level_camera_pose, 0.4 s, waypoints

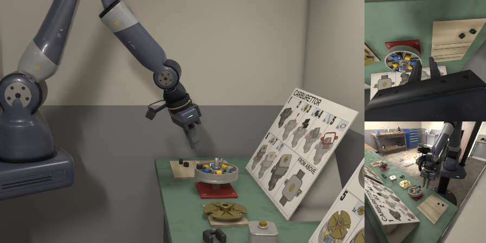R 45 341 1324, 37 92 15, -36 -1 93, 22. Camera 1276, 0 20 98, 100 -2 0
R511585581537592515464499593022

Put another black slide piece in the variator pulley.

R507590609531589532429500570022
